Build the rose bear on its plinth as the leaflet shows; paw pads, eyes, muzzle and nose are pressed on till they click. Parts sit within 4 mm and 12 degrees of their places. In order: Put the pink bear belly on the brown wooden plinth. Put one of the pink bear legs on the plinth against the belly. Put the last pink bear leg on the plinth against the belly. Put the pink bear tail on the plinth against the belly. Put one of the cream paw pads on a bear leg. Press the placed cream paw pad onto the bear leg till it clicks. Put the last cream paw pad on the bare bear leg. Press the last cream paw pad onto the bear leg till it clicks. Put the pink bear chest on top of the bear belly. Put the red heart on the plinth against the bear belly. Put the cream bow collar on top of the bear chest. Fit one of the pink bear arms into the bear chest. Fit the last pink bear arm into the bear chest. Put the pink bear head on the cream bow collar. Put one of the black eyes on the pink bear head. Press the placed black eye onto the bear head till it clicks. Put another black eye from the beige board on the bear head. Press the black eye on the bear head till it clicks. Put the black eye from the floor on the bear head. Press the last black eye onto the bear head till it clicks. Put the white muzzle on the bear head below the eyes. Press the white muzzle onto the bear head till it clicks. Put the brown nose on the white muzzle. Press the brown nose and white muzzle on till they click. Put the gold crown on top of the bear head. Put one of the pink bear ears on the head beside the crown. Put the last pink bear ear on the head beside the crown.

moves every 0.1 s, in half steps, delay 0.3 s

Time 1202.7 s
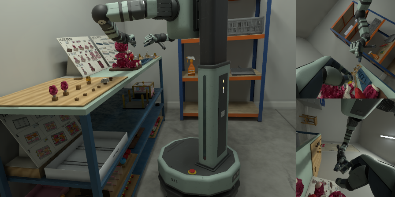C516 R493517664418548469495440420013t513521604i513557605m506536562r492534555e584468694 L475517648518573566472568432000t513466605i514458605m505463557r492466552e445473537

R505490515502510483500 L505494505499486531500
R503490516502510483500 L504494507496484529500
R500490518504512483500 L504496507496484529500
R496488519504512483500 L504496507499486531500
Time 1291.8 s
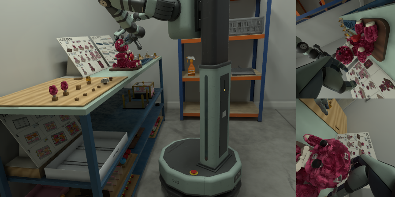C516 R443515684485597519420499440060t512490603i513588604m505536563r492534555e534458663 L454516631414545522482513403018t513482605i513439605m505464562r492466555e449453551

L450512423494498471500
L448514423494498471500
L450514423494500471500
L454514422492500471500
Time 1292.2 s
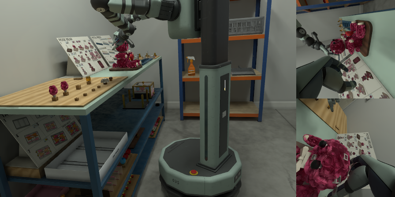C516 R442515684485597519420499440060t512490603i513588604m505536563r492534555e534458663 L444519613425563519485512402018t513482605i513439605m505464562r492466555e451461517

L459512423492498473500
L465514424494500473500
L475516424492502475500
L493518422493502477500
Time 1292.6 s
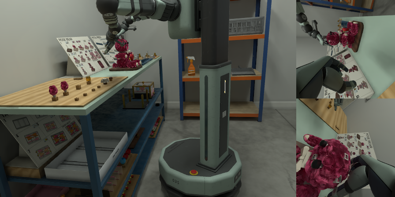C516 R442515684485597519420499440060t512490603i513588604m505536563r492534555e534458663 L433523595441579515488510401018t513482605i513439605m505464562r492466555e462468496

L509520418493504477500
L518522416491506477500
L523520417491506477500
L525522417491506477500
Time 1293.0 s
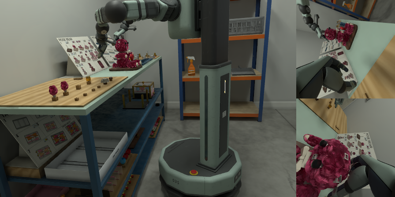C516 R442515684485597519420499440060t512490603i513588604m505536563r492534555e534458663 L428527577458590512489508401018t513482605i513439605m505464562r492466555e471478486

L525524417491506479500
L523524417491506479500
L521522420491506477500e514486489
L516522435492504481500e504474491
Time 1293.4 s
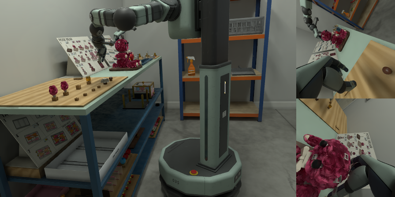C516 R442515684485597519420499440060t512490603i513588604m505536563r492534555e534458663 L433532558475597508486505401018t513482605i513439605m505464562r492466555e480485481

L512524450493504485500e495474497
L507522466495504489500e490480502
L503516477496502491500e489482505
L502512483496502493500e489486506
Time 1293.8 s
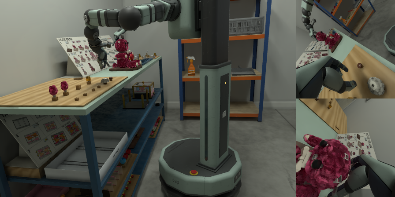C516 R442515684485597519420499440060t512490603i513588604m505536563r492534555e534458663 L438538541491600504482502402018t513482605i513439605m505464562r492466555e484483478

L504508491e490488502
L503504495
hold
L502496502500500500500
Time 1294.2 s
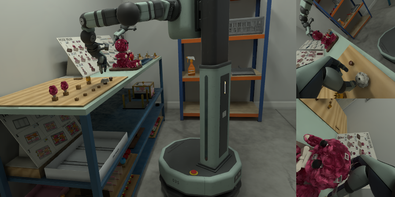C516 R442515684485597519420499440060t512490603i513588604m505536563r492534555e534458663 L439542535499600501480501402018t513482605i513439605m505464562r492466555e483480478

hold
hold
Lt500503501i500496502m500500504
Lt500512501i501490502m499496519
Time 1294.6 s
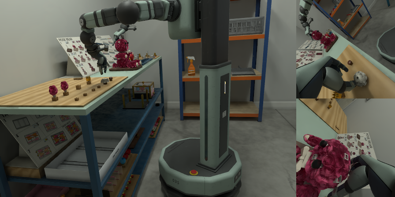C516 R442515684485597519420499440060t512490603i513588604m505536563r492534555e534458663 L439543534499600501480501402018t513482605i513439605m505464562r492466555e483479478

Lt500521500i504480501m499476537
Lt500524498i506477498m499456538
Lt500519497m501455524
Lt500511498i504491498m501467508
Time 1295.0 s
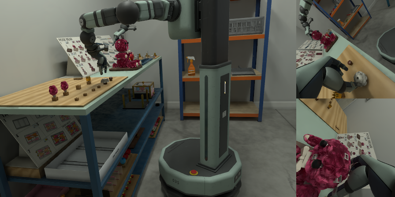C516 R442515684485597519420499440060t512490603i513588604m505536563r492534555e534458663 L439543535499600501480501402028t513488606i513432607m504463573r492466555e483479478

Lm501483500
hold
hold
L503506497t500498501i500502501m500502500
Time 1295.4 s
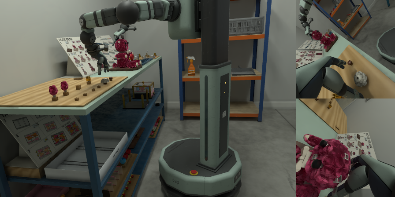C516 R442515684485597519420499440060t512490603i513588604m505536563r492534555e534458663 L439543535499600501480501402081t512510603i519412605m505415606r492466555e483479478

L503514497t500495501i500505500m500506500
L503522497t500492501i500509500m500509500
L503528497500502500500t500489501i500510500m500510500
L503528497t500490501i500510500m500511500
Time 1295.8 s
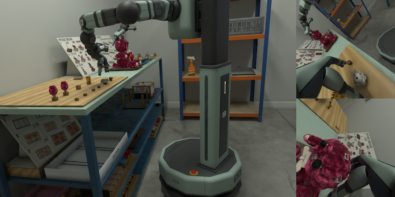C516 R442515684485597519420499440060t512490603i513588604m505536563r492534555e534458663 L439544534500600501480500402081t512510603i520413605m505412605r492466555e483479478

L503528497i500505500m500510500
L505524497t500496499i500505500m500505500
L503520497t500497498m500504500
L502514500t500503500
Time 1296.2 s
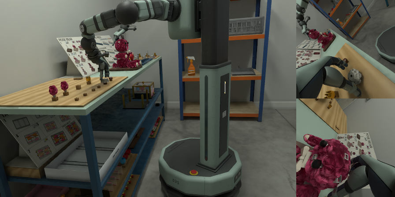C516 R442515684485597519420499440060t512490603i513588604m505536563r492534555e534458663 L439550534500600501479501402061t512498606i520426605m505424605r492466555e482479478

L504506501t500490500i500508500m500508499r500500499
Lt500498500i500501500m500501500r500500501
Lt500499499m500499500
L502498500t500501500r500500501
